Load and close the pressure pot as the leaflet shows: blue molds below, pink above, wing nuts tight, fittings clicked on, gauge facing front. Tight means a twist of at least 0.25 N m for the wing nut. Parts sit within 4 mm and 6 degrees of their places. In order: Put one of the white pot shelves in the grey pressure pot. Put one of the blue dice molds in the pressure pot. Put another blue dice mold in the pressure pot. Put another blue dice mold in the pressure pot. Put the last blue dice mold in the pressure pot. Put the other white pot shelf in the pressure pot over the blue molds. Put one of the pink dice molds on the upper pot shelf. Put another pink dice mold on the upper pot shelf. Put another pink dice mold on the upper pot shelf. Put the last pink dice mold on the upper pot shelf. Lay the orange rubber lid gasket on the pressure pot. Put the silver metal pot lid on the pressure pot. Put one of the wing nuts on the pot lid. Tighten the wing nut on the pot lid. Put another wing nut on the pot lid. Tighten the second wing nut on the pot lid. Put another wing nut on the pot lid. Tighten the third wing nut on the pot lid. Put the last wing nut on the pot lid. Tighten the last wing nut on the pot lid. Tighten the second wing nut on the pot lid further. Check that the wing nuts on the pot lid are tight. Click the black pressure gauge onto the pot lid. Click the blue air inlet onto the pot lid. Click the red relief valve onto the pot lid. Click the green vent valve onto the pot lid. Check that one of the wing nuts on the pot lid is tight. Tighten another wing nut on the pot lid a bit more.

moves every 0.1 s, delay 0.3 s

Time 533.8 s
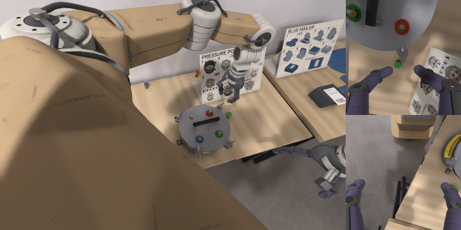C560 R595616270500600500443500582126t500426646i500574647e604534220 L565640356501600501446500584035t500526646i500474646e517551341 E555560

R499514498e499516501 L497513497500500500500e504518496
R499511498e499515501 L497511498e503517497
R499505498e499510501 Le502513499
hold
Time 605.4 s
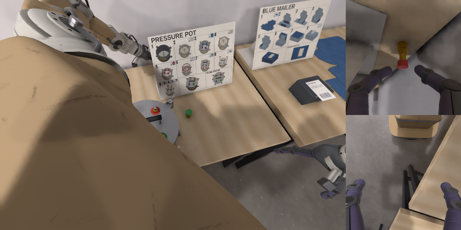C560 R596615269500600500443500582126t500426646i500574647e605533219 L481647426550574545433501574037t500527646i500473647e435552357 E555560

hold
L501500499t500497499i500504499
L502502500t500492498i500511497
L503503501t500496499i500505499
L503504501t500492498i500511497
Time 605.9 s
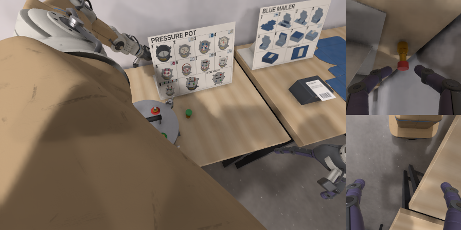C560 R596615269500600500443500582126t500426646i500574647e605533219 L482648427550574545432500574037t500527646i500473647e437553357 E555560

L502503501t500503501i500495502
L502502500
Lt500506502
hold
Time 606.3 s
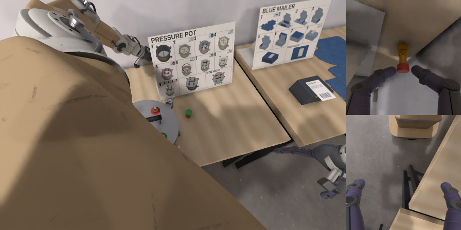C560 R596615269500600500443500582126t500426646i500574647e605533219 L483650428550574545432501574021t500520644i500482644e440556357 E555560

Lt500501500i500499500
hold
hold
hold
hold
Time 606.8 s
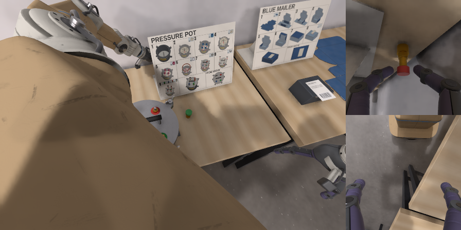C560 R596615269500600500443500582126t500426646i500574647e605533219 L484651428550574545432500574033t500525646i500476647e440557357 E555560

L500497499
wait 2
L500498498
hold
Lt500496500i500505500
hold
Lt500496500i500505500
Lt500496500i500505500
Lt500496500i500505500
Lt500496500i500505500
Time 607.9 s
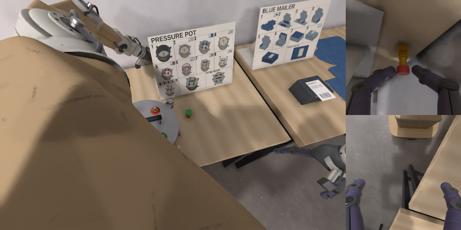C560 R596615269500600500443500582126t500426646i500574647e605533219 L484651428550574545432500574025t500521646i500480647e440557357 E555560

Lt500498500i500501500
Lt500492497i500514495
Lt500482492i500527486
Lt500476487i500537478
Lt500476488i500535480
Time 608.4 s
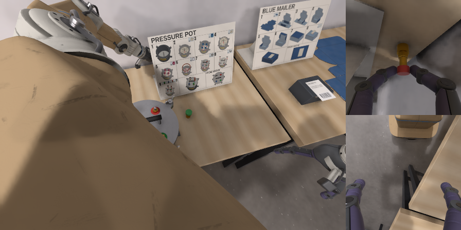C560 R596615269500600500443500582126t500426646i500574647e605533219 L484650428550574545432500574019t500518646i500482647e440557357 E555560

Lt500476488
hold
hold
L500493498
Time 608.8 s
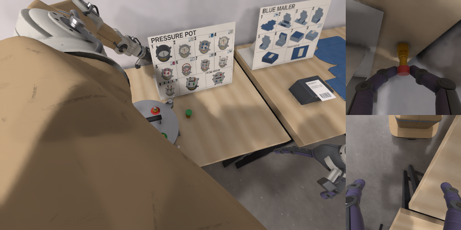C560 R596615269500600500443500582126t500426646i500574647e605533219 L484651428550574545432500574015t500516645i500485646e440557357 E555560

L499487497
L495484493
L489481489
L484480485500501500500
L481481482
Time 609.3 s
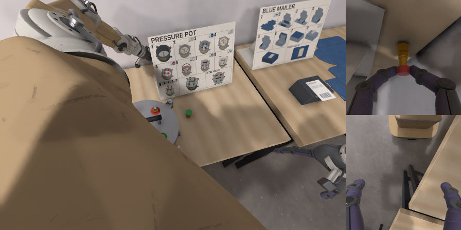C560 R596615269500600500443500582126t500426646i500574647e605533219 L483648428550574546432500574015t500516645i500485646e437553357 E555560

L480484480
L479486480
L479487479
L480487479
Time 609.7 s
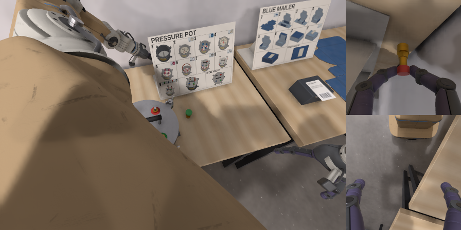C560 R596615269500600500443500582126t500426646i500574647e605533219 L477641422550574545433500574015t500516645i500485646e430546355 E555560

L480488479
L480489479
L481489480e488487490
L484490482
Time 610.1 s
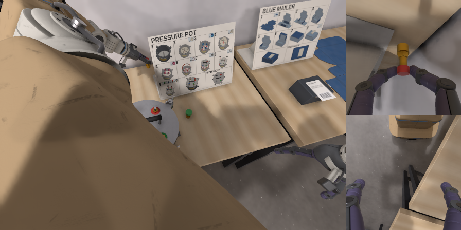C560 R596615269500600500443500582126t500426646i500574647e605533219 L467636413550574545433500574015t500516645i500485646e422535351 E555560

L488493486
L491495490
hold
hold
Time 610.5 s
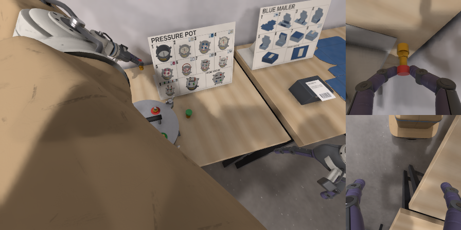C560 R596615269500600500443500582126t500426646i500574647e605533219 L461632406550574545433500574015t500516645i500485646e418531347 E555560

L499498498
hold
R500498498
R500495498e499496502 L500495499e503497502
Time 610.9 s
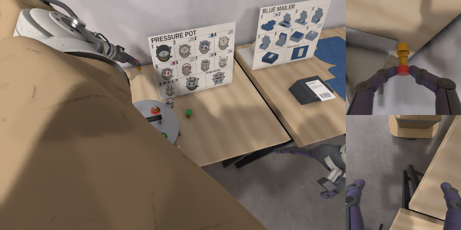C560 R596615269500600500443500582126t500426646i500574647e605533219 L458631404550574545433500574015t500516645i500485646e417529346 E555560

R500489498e498490502 L500489499e504491504
R499482498e498484502 L500482498e504484504
R499476498e498479502 L500475498e504478504
R499473498e498476502 L500472498e503475502
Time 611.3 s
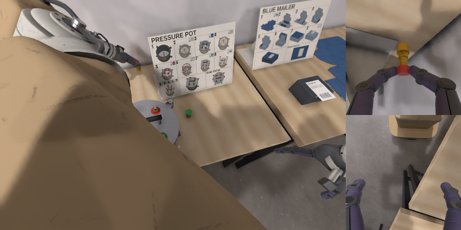C560 R596614269500600500443500582126t500426646i500574647e605531219 L458631404550574545433500574015t500516645i500485646e418528347 E555560

R500473499e498475502 L500472499e502475501
R500477499e498479502 L500476499e502479502
R499476499e498478502 L500476499e502478502
R499477498e498478502 L500477498e503479503
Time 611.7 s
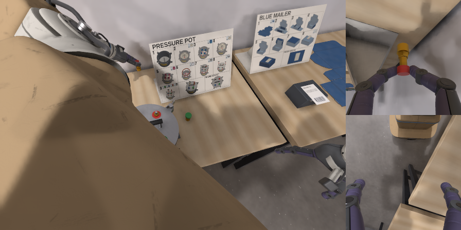C560 R596613269500600500443500582126t500426646i500574647e606531219 L458630404550574545433500574015t500516645i500485646e419526348 E555560

R500477498e498478502 L500476498e503478502
R500481498e498482502 L499479498e502482502
R499480498e498481502 L499479498e502482502
R499479498e498480502 L500478499e502481502
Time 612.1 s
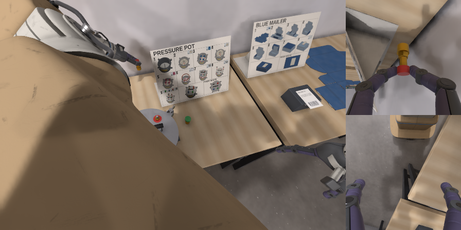C560 R596613269500600500443500582126t500426646i500574647e606531219 L459630404550574545433500574015t500516645i500485646e420526348 E555560

R500478498e498479502 L500477499e502480502
R500480498e498480503 L500479498e503481503
R500483498e498482503 L499482498e504485504
R499490498e498489503 L500490498e503492503
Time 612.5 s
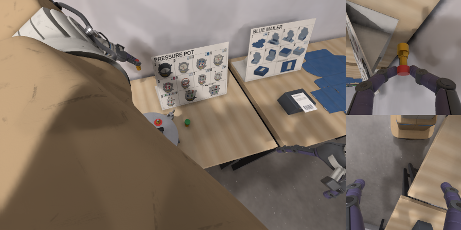C560 R596613269500600500443500582126t500426646i500574647e606532219 L459630404550574545433500574015t500516645i500485646e420526349 E555560

hold
hold
hold
R500498498
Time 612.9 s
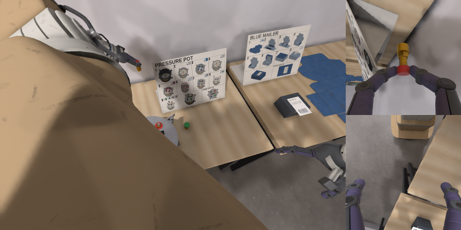C560 R596615269500600500443500582126t500426646i500574647e605533220 L459632404550574545433500574015t500516645i500485646e421528350 E555560

hold
L499497497500501500500
L500497493499504501500
L501497488499508501500
L502498483499512501500
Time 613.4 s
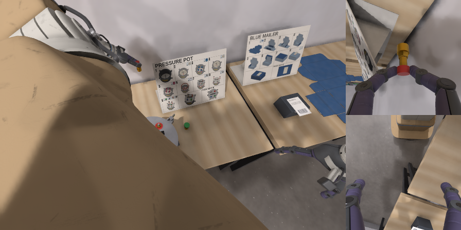C560 R596615269500600500443500582126t500426646i500574647e606533219 L459632404550574545433500574015t500516645i500485646e421528350 E555560

L503498477499516501500
L505497471499521500500
L506497467500524499500
L507497465501526498500
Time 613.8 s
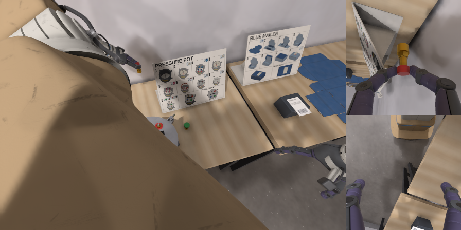C560 R596615269500600500443500582126t500426646i500574647e606533219 L459632399554575538442500581015t500516645i500485646e421527350 E555560

L508498464500527498500
L509499464500527500500
L511500465500527500500
L511500467500527500500
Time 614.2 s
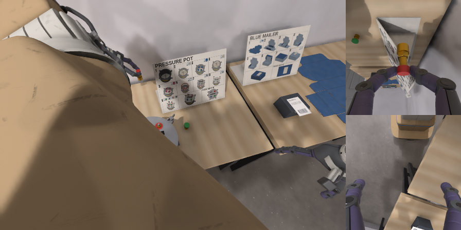C560 R596615269500600500443500582126t500426646i500574647e606533220 L463631384565575515476501597015t500516645i500485646e422527350 E555560

L511499468499527500500
L511499468499527499500
L513500468500527499500
L516501470500526500500
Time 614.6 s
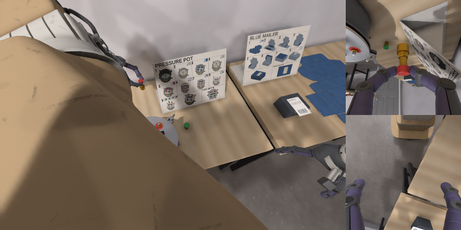C560 R596615269500600500443500582126t500426646i500574647e606533220 L467632371566575492511500599015t500516645i500485646e423526351 E555560

L517502471500527501500
L518502473500527500500
L518502473500527500500
L518502471499527500500
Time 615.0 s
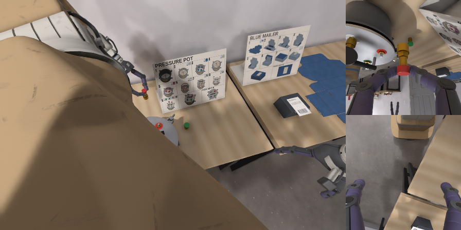C560 R596615269500600500443500582126t500426646i500574647e605533220 L472633357558574467549500587015t500516645i500485646e426527353 E555560

L518503470499526500500
L517503469500524500500
L515505470500522500500
L513507473500519500500
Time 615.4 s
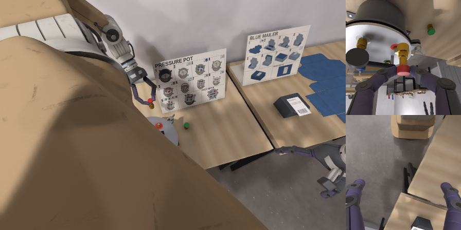C560 R596615269500600500443500582126t500426646i500574647e605533220 L481636344539573444582500557015t500516645i500485646e428541355 E555560

L509508479500514501500
L505507485500509501500
L503504490500505500500
L501501495
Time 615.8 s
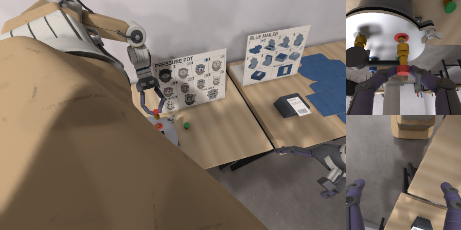C560 R596615269500600500443500582126t500426646i500574647e605533220 L486639333521573435595499530015t500516645i500485646e434557354 E555560

Le503500502
hold
hold
L499498498
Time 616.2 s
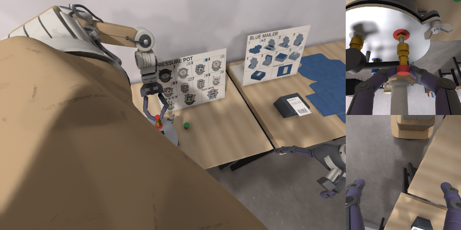C560 R596615269500600500443500582126t500426646i500574647e605533220 L487641330517573434597500524015t500516645i500485646e436560355 E555560

L499499498
L499500497501500501500
L499501496
L498501496501500501500
L498501497501500501500
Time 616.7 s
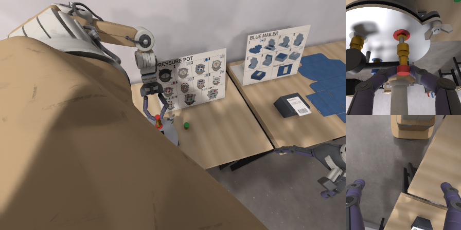C560 R596615269500600500443500582126t500426646i500574647e605533220 L487641330517573434597500524015t500516645i500485646e436559355 E555560

hold
hold
hold
hold
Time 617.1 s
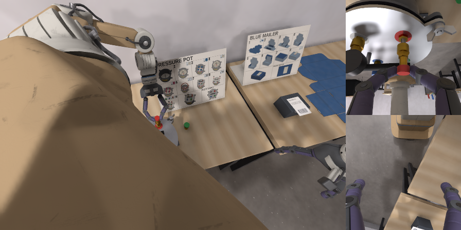C560 R596615269500600500443500582126t500426646i500574647e605533220 L487642329515574435597501524015t500516645i500485646e436560355 E555560

L500499499
L500500499
L499501498
L499502498
L500501498
L500500498
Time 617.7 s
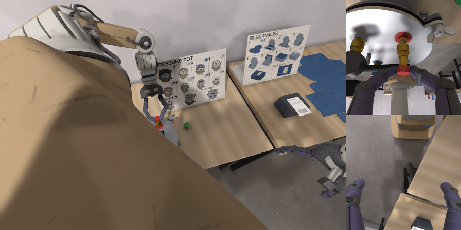C560 R596615269500600500443500582126t500426646i500574647e605533220 L487642329515574435597501524015t500516645i500485646e436560355 E555560

hold
hold
hold
hold
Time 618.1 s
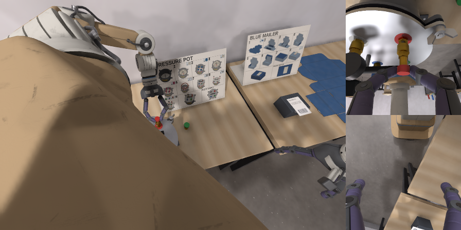C560 R596615269500600500443500582126t500426646i500574647e605533220 L487644329515574435597501524015t500516645i500485646e436561354 E555560

hold
hold
hold
hold
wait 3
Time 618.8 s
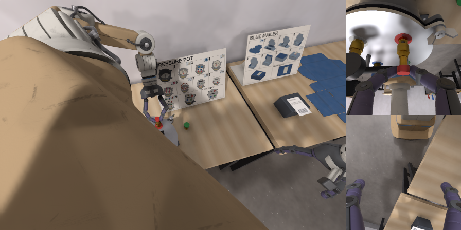C560 R596615269500600500443500582126t500426646i500574647e605533220 L487644329515574435597501524015t500516645i500485646e436561354 E555560

L499500498
L500502498
L500503498
L499503499
L499503499
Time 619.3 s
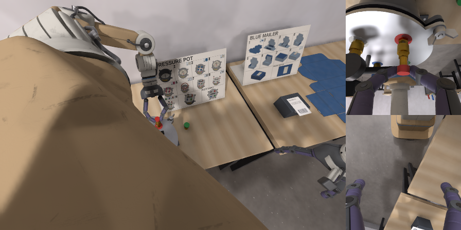C560 R596615269500600500443500582126t500426646i500574647e605533220 L487644329515574435597501524015t500516645i500485646e437561354 E555560

L500503498
L500503498
hold
L499502499
